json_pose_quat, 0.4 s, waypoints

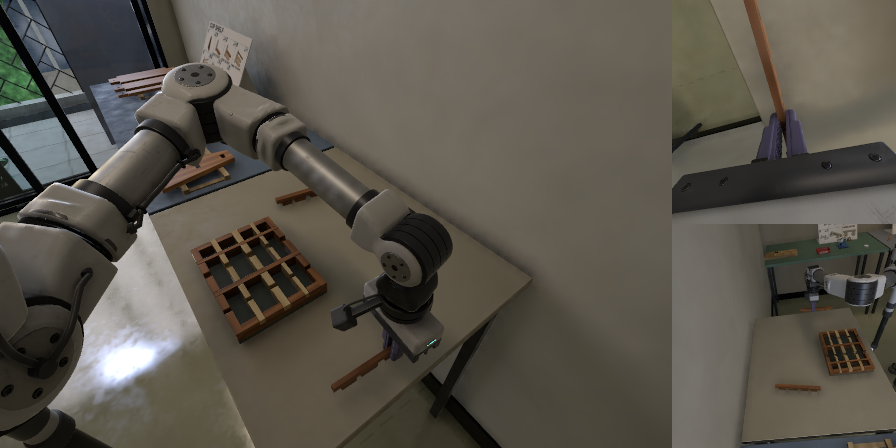R 611 -140 55, 0 0 -100, 11 99 0, 7. Base. Camera 391 -282 542, 46 59 -67, 78 -62 -1
{"arm": {"position": [0.611, -0.140, 0.055], "rotation": [0.002, 0.054, 0.999, -0.001], "gripper": 0.007}, "base": [0.000, 0.000, 0.000]}

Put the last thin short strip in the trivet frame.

{"arm": {"position": [0.605, -0.124, 0.075], "rotation": [0.001, -0.055, 0.998, -0.001], "gripper": 0.000}}
